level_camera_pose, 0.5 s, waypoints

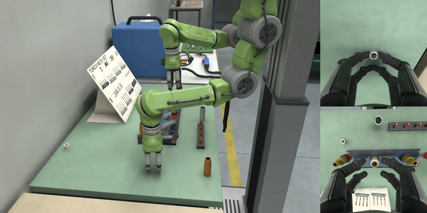R 55 487 1164, 7 100 -1, -13 0 -99, 33, tips 18 -25 146, 18 25 146, -18 24 146, -18 -24 146. L -40 635 778, 0 100 0, 4 0 -100, 13, tips 18 15 146, 18 -15 146, -18 -7 145, -18 4 146. Base. Camera 652, -1 45 89, 100 3 0
R514622541507600499487500401033t500500500i500500500m500500500r500500500 L490659445500600500504500400013t500500500i500500500m500500500r500500500 B500500500

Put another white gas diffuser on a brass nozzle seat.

R514620541507600499487500401034r500501500 L490658444500600500504500400000t500488495i500517493m500515493r500485493
